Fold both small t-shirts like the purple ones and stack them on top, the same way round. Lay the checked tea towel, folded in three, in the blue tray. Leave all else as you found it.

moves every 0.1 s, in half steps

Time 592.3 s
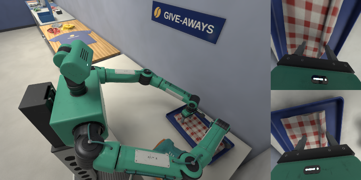C544 R621729357501600500412501452070e550657297 L598729405501600500412501452070e516655447

R497514501500500500500 L498516499
R497514501 L499514502
R497512501 L496512502
R497508501 L496506502
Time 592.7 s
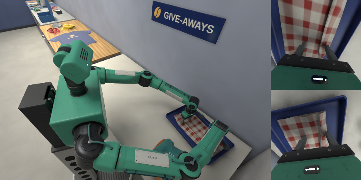C544 R621733357501600500412501452070e550659298 L598733405501600500412501452070e516657446

R497504501 L496502502
L497500501
hold
hold
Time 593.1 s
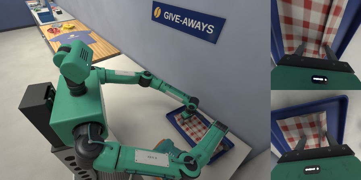C544 R622734357501600500412501452070e550659299 L598734405501600500412501452070e516657446

hold
R498498503 L496498502
L496500502
R498500503 L496502502
R500502504 L497502501
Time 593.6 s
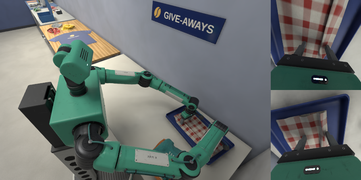C544 R622734357501600500412501452070e550660299 L598734405501600500412501452070e516658446

hold
R499500502 L496500500
L494500501
hold
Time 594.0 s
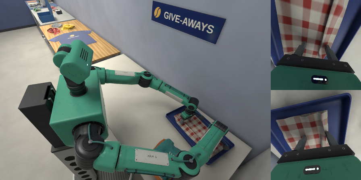C544 R622735357501600500412501452070e550660300 L598735405501600500412501452070e516658446

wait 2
R497500501 L497500501
R497502501 L497504501
R497502501
hold
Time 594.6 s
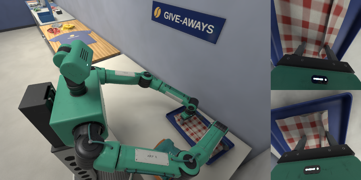C544 R622736357501600500412501452070e550660301 L598736405501600500412501452070e516659445

hold
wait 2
R497498501 L497500501
R497500501 L496502502
hold
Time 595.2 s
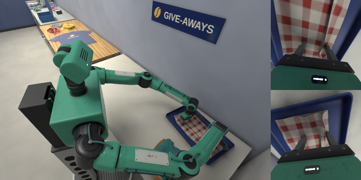C544 R622736357501600500412501452070e549660301 L598736405501600500412501452070e515659445

hold
hold
R499498502500500500516 L497498501500500500516
L499498502
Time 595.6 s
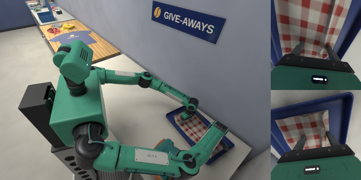C544 R622736358501600500412501452085e549660301 L598736405501600500412501452086e515659445

R501498503
L499498502
R498498503
hold
hold
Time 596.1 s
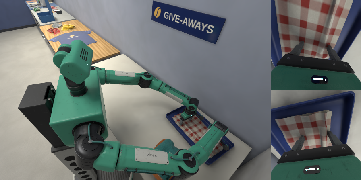C544 R623736358500600500412501452086e550661302 L598736405501600500412501452086e516659444

hold
R497500501499500502500
hold
R497500501
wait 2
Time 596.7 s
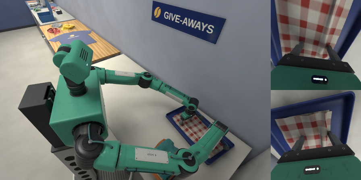C544 R623736358500600500412500452086e550661303 L598736405501600500412501452086e516659444

R499500502499500502520 L494500501500500500507
hold
R501500503 L494500498
R503502499 L492498497
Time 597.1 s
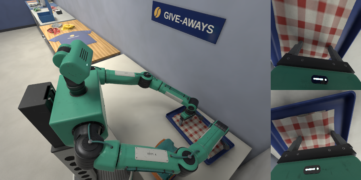C544 R623736358499600500412499452106e550661305 L598736405501600500412501452093e515659445

hold
R498500499498500499500
hold
hold
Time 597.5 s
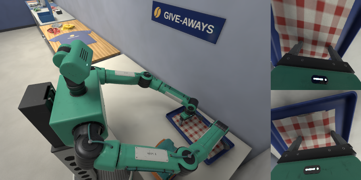C544 R624736358500600500412500452106e550661305 L597736405501600500412501452093e515659445

R496500500
R496498500
R497496498 L497496501
R497490498 L496490502
R496482500 L496482502
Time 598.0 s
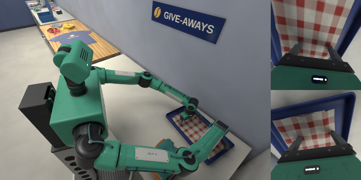C544 R624735358500600499412499452106e550660304 L597735405501600500412501452093e515658446

R496472502 L496472502
R496468502 L496466500
R493464503 L496464500
R494462501501500498500 L497462501e506478499
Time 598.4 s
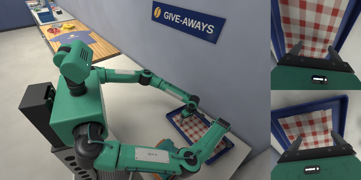C544 R623729359500600499412500452106e550657303 L597728405501600500412501452093e516655448

R497458498 L499458502501500498500
R495456492502500497500 L499454502502500497500
R494448491502500497500 L493450500502500497500
R494440487502500497500 L489446502502500497500
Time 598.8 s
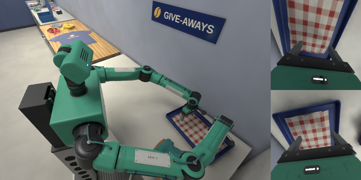C544 R623719357502600501412502452106e551653297 L597718405503600502412503452093e516649451

R495434485502500497500 L485438502502500497500
R496428481503500495500 L481432500502500497500e496464521
R496424476503500495500 L479424499500500496500e499456521
R495418466502500497500 L478418498500500496500
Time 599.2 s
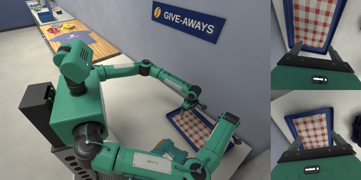C544 R623703352506600503413507452106e550646288 L593703405506600503413507452093e515641457

R493412462502500497500 L475412498502500497500
R492402464503500495500 L473404502502500497500
R492410469 L476412504502500497500
R494428472501500498500 L483428501e494460506
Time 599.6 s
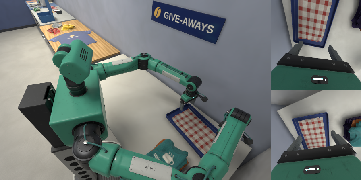C544 R622684344509599505413510452106e549638278 L589684404509599505413510452093e513631463

R497456482 L488454500501500498500
R498482492 L494480498
hold
R498498503
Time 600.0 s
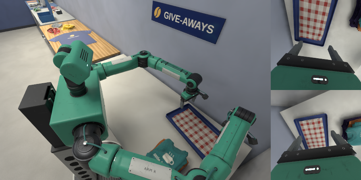C544 R622681342509599505413510452106e548636276 L588680404510599505413511452093e512627464

hold
hold
hold
hold
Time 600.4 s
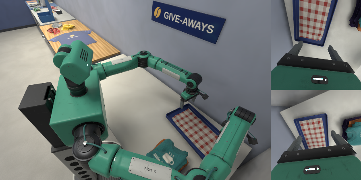C544 R622681342509599505413510452106e548636277 L588680404510599505413511452093e512627464

hold
hold
hold
hold
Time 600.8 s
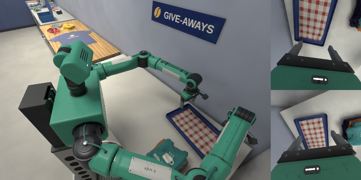C544 R622681342509599505413510452106e548636277 L588681404510599505413511452093e512627464

done
